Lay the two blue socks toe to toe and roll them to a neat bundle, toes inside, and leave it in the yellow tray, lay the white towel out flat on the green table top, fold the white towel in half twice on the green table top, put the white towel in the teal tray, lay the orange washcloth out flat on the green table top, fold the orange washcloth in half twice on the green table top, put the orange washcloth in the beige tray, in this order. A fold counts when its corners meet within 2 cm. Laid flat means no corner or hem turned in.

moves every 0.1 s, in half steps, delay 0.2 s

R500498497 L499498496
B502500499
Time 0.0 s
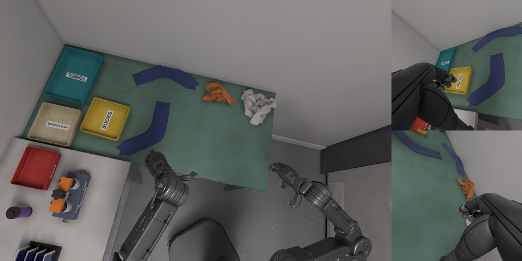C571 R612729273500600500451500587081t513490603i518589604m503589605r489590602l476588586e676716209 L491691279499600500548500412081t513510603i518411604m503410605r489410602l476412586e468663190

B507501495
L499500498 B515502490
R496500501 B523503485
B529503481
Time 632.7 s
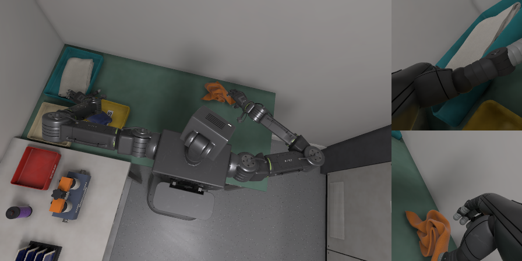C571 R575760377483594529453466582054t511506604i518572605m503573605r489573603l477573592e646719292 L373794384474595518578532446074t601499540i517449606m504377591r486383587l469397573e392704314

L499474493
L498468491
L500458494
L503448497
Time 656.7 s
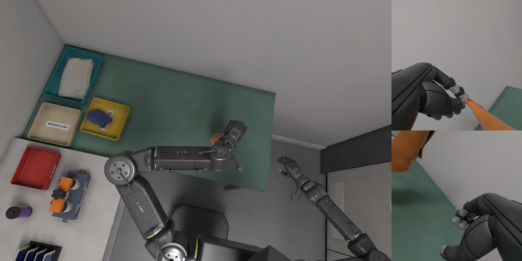C571 R630757290476590535463458583035t513515604i518563605m503563605r489564603l477565592e681702192 L561690313527588539450547428000t512460604i522455606m503464604r489462602l477460591e462672273

hold
hold
hold
hold
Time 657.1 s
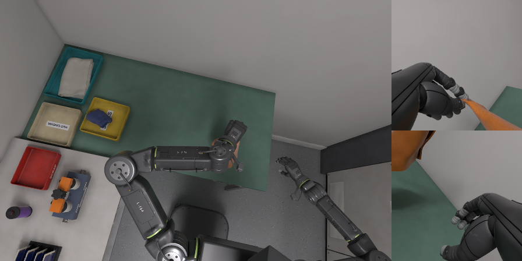C571 R630757290476590535463458583035t513515604i518563605m503563605r489564603l477565592e681702192 L561690313527588539450547428000t512460604i522455606m503464604r489462602l477460591e462672273

hold
hold
hold
hold
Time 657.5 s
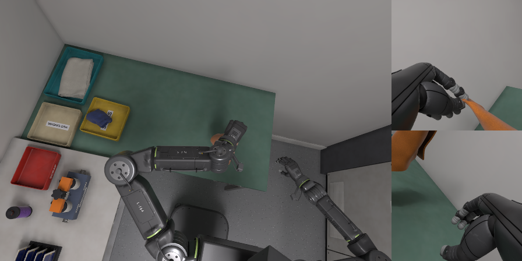C571 R630757290476590535463458583035t513515604i518563605m503563605r489564603l477565592e681702192 L561690313527588539450547428000t512460604i522455606m503464604r489462602l477460591e462672273

hold
hold
hold
hold
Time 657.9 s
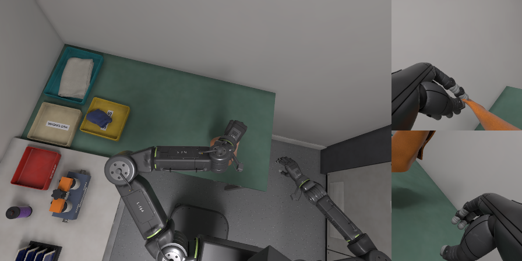C571 R630757290476590535463458583035t513515604i518563605m503563605r489564603l477565592e681702192 L561690313527588539450547428000t512460604i522455606m503464604r489462602l477460591e462672273

hold
hold
hold
hold
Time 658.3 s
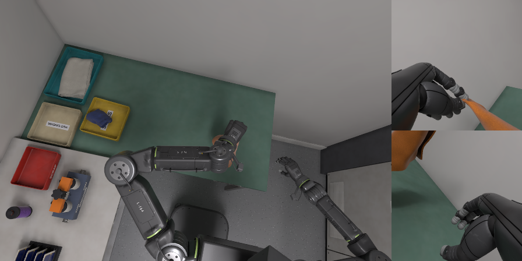C571 R630757290476590535463458583035t513515604i518563605m503563605r489564603l477565592e681702192 L561690313527588539450547428000t512460604i522455606m503464604r489462602l477460591e462672273

hold
hold
hold
hold
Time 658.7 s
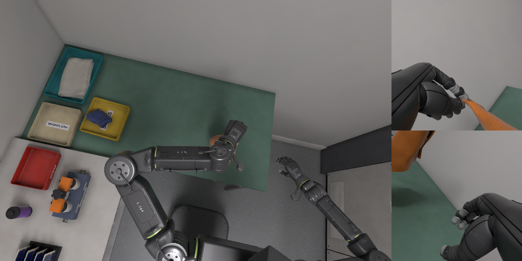C571 R630757290476590535463458583035t513515604i518563605m503563605r489564603l477565592e681702192 L561690313527588539450547428000t512460604i522455606m503464604r489462602l477460591e462672273

hold
hold
hold
hold
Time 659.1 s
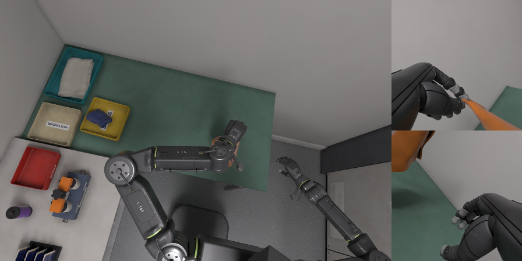C571 R630757290476590535463458583035t513515604i518563605m503563605r489564603l477565592e681702192 L561690313527588539450547428000t512460604i522455606m503464604r489462602l477460591e462672273

hold
hold
hold
hold
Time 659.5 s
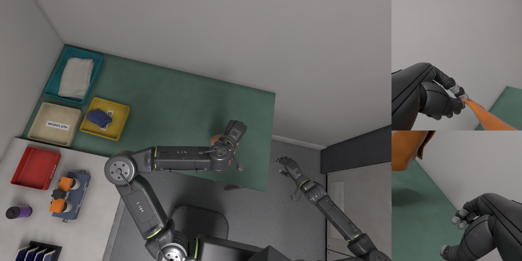C571 R630757290476590535463458583035t513515604i518563605m503563605r489564603l477565592e681702192 L561690313527588539450547428000t512460604i522455606m503464604r489462602l477460591e462672273

hold
hold
hold
hold
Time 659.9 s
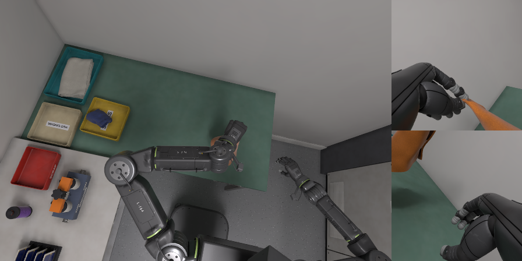C571 R630757290476590535463458583035t513515604i518563605m503563605r489564603l477565592e681702192 L561690313527588539450547428000t512460604i522455606m503464604r489462602l477460591e462672273

hold
hold
hold
hold
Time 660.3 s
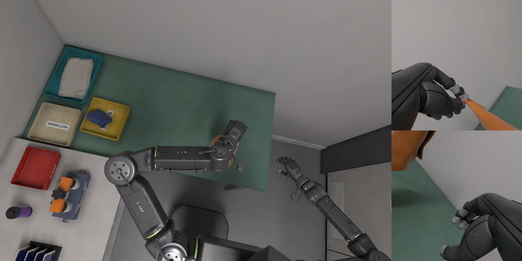C571 R630757290476590535463458583035t513515604i518563605m503563605r489564603l477565592e681702192 L561690313527588539450547428000t512460604i522455606m503464604r489462602l477460591e462672273

hold
hold
hold
hold
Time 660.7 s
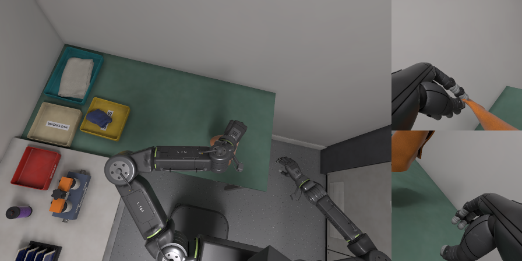C571 R630757290476590535463458583035t513515604i518563605m503563605r489564603l477565592e681702192 L561690313527588539450547428000t512460604i522455606m503464604r489462602l477460591e462672273

hold
R490496501497504508500 L496498501500508500500
R484496503492506518500 L493498504498516501500
R478496505490510525500 L491498505498524501500
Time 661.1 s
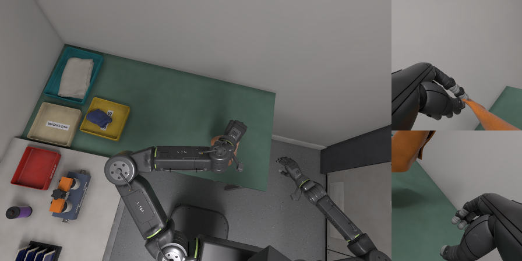C571 R630757290476590535463458583035t513515604i518563605m503563605r489564603l477565592e681702192 L561690313527588539450547428000t512460604i522455606m503464604r489462602l477460591e462672273

R477496507488510529500 L490498506498526501500
R474494507488512529500 L490496506500528503500
R474494507488512529500 L492494507500528503500
R473494505488512529500 L492494507500526503500
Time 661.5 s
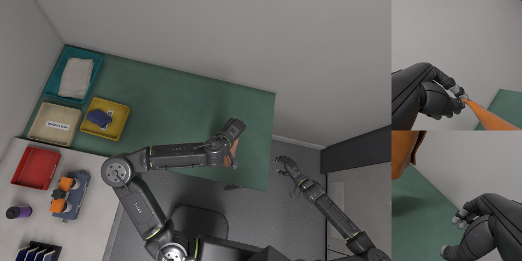C571 R627756291465588532473458587035t513515604i518563605m503563605r489564603l477565592e681703194 L560690314530589535441546434000t512460604i521455606m503464604r489462602l477460591e459674272

R474494504488510529500 L492496507498526501500
R474494504488510529500 L491496505498526501500
R475494505488510532500 L491496505498528501500
R475494505488512532500 L490498506498528501500
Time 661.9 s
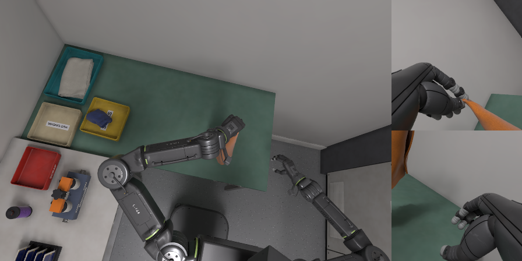C571 R623756292453584528485461591035t513515604i518563605m503563605r489564603l477565592e680705195 L560689315533590530431545443000t512460604i521455606m503464604r489462602l477460591e457675270

R475494505488512529500 L491498508498528501500
R475496505488512529500 L491496508498526501500
R475496505488510529500 L492496507498526501500
R475496505488510529500 L492496507498526501500
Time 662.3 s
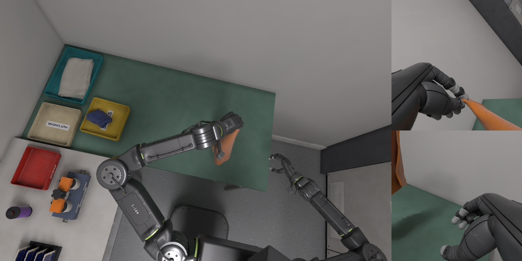C571 R618755293442577526497466594035t513515604i518563605m503563605r489564603l477565592e680707197 L559689316536590523422543454000t512459604i521455606m503464604r489462602l477460591e455677270

R475496505488512529500 L492498507500528503500
R474498504488512529500 L492498507500528503500e509512511
R474498504488512532500 L491496505500528503500
R474496504489512530500 L491496505498528501500
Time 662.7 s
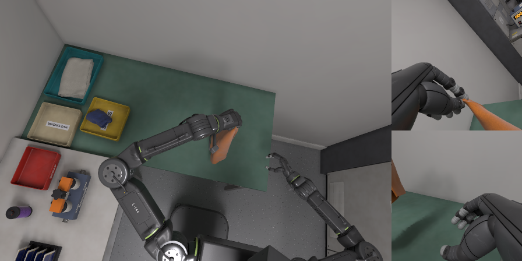C571 R614754294431568525507473596035t513515604i518563605m503563605r489564603l477565592e679711198 L557689317538591517416542466000t512459604i521455606m503464604r489462602l477460591e456679271

R474496504488510529500 L491498505498528501500
R474496504488510529500 L492498507498526501500
R474496504488510529500 L492498507500526503500
R473496502486512530500 L492496507500526503500
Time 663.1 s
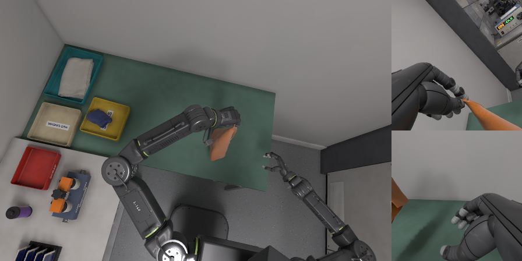C571 R610753295422558525517481597035t513515604i518563605m503563605r489564603l477565592e677716198 L556689318539591511411540479000t512459604i521455606m503464604r489462602l477460591e458681273

R473496502486512530500 L493496504500528503500
R473498502488512529500 L493496504497528503500
R476498502489512528500 L493496504498526501500
R483498502491508521500 L495498504498518501500
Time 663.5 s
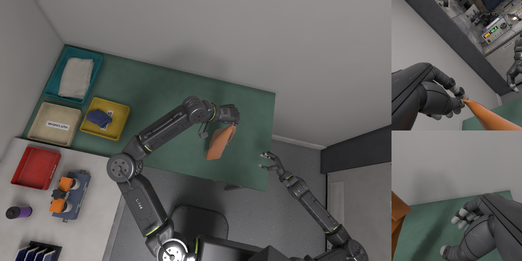C571 R606752296415546526525492596035t513515604i518563605m503563605r489564603l477565592e675722198 L555688319539592505408539492000t512459603i521455606m503464604r489462602l477460591e461683275

hold
hold
hold
hold
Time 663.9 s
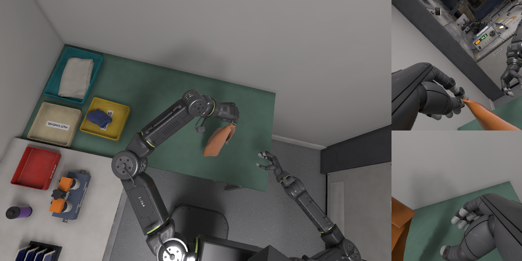C571 R603752297412538528530499595035t513515604i518563605m503563605r489564603l477565592e672728198 L555688320538592500408538501000t512458603i521455606m503464604r489462602l477460591e464684277

hold
hold
hold
hold
